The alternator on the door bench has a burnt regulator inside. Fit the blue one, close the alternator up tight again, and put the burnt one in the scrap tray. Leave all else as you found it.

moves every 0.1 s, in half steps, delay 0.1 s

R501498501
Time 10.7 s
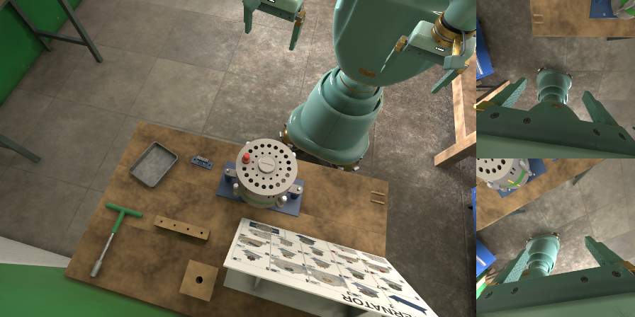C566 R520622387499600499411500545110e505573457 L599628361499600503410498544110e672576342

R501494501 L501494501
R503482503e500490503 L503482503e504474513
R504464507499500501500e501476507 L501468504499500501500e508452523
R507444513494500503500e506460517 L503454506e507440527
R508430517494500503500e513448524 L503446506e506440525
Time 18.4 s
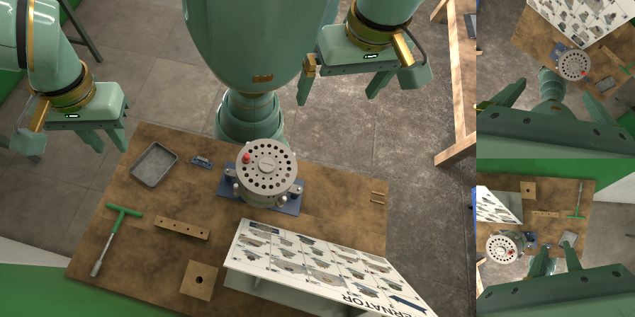C566 R446606300501599490400500495030e394555355 L538594320497600502401498485110e603537358

R462594478502510500500
R462592478500510500500
R462592480502510500500e490548491
R462592478502508500500
R462594476502508500500
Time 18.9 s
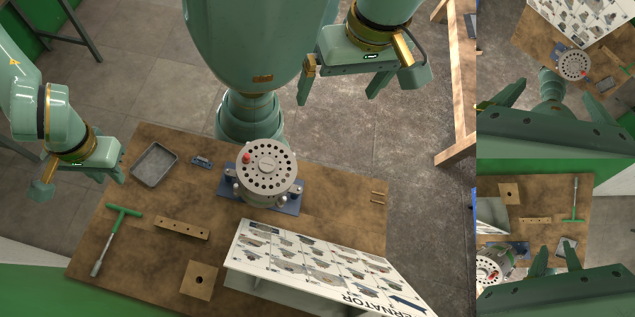C566 R436631294500600493400501504030e392567353 L538594320497600502401498485110e603537358

R463594476502510500500
R465594475502510500500
R465594475500508500500
R464594478500508500500
R462594480500510500500
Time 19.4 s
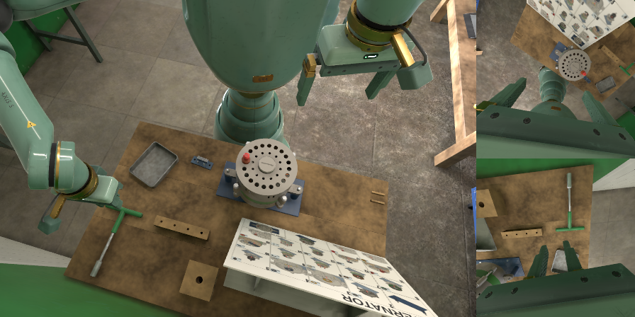C566 R427656288500600496401501512030e393577348 L538594320498600502401498485110e603537358

R462596480502510500500
R460596478502510500500
R462594478500508500500
R464588480500508500500
R471576483500508500500
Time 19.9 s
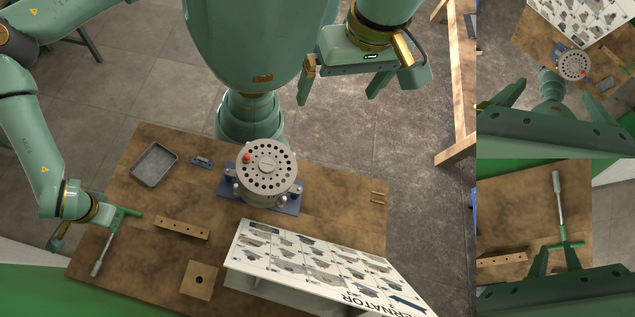C566 R417682282500600499402500520030e399590341 L538594320498600502401498485110e603537358

R480554487
R488534490500502500500
R493514493
R500504498498502500500
hold
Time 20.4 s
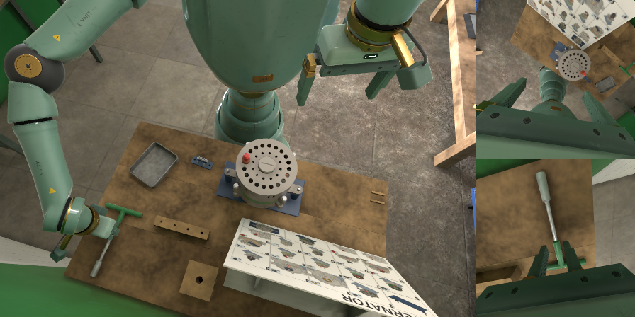C566 R411695280500600500403500524030e405599337 L538594320498600502401498485110e603537358

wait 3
R500498500
hold
R500496500
hold
R500498500
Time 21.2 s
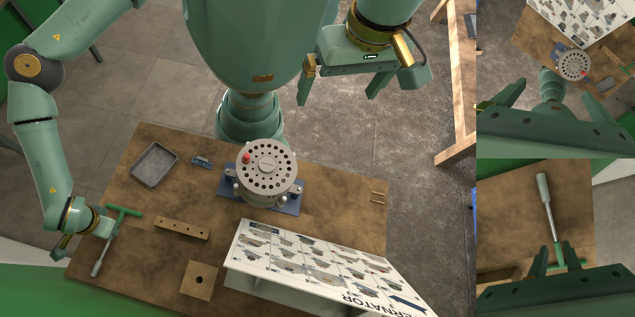C566 R411695279500600499403500524030e405599337 L538594320498600502401498485110e603537358

hold
hold
R501510506
R502522512
R503530516500502500500
R500530514
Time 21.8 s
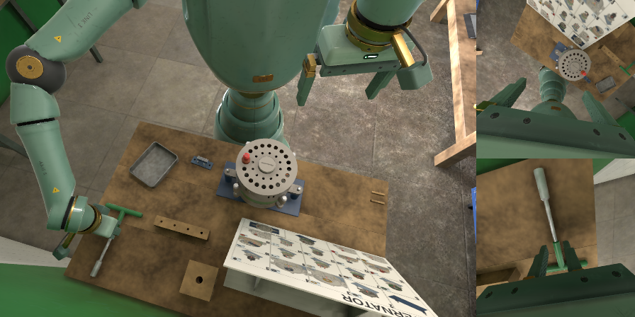C566 R412698281500600499403500525030e405600338 L538594320498600502401498485110e603537358

R499524508
R501514504
hold
hold
R500500502500500500470
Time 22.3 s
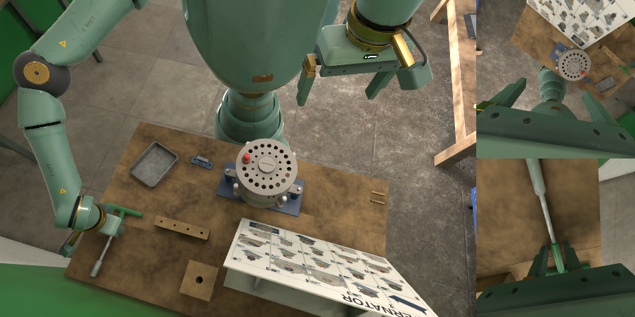C566 R412702282500600499403500525030e406603338 L538594320498600502401498485110e603537358

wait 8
R500502502
hold
hold
R500490502
R502478502
R509452503500506500500
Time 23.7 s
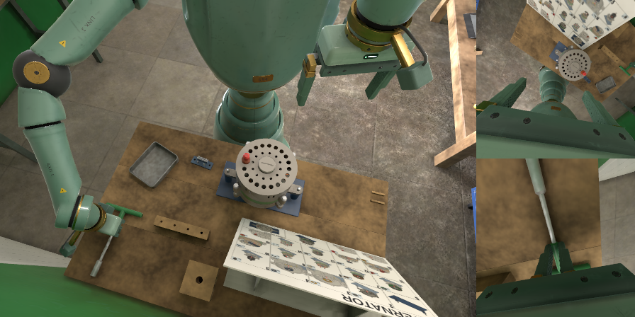C566 R412702282500600499403500525013e406603338 L538594320498600502401498485110e603537358

R519430507500514500500e477444506
R537416516500528500500e472436513
R553412528502540500500
R560408532502546500500e468456528
R560406532502546500500
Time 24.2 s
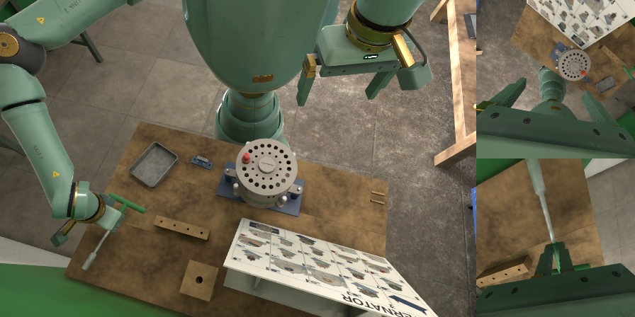C566 R419685285499600499409500542013e399590341 L538594320498600502401498485110e603537358

R562412532502546500500
R568420531502548498500
R573432534500548498500
R577440536500546500500
R577456536502542500500
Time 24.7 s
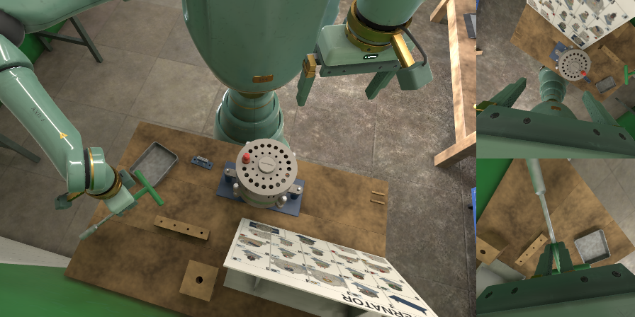C566 R436664293499600499435500576013e394582346 L538594320498600502401498485110e603537358

R575470534502540500500
R559484527500530500500
R538492518500518500500
R518496511
hold
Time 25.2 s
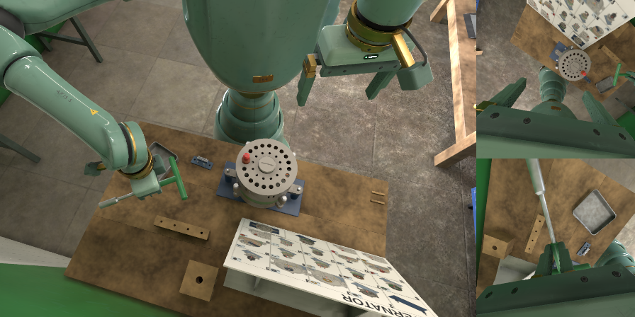C566 R452658300498600500461500592013e398580343 L538594320498600502401498485110e603537358

R500498502500500498500
R500498500
hold
B500500499
B501506491
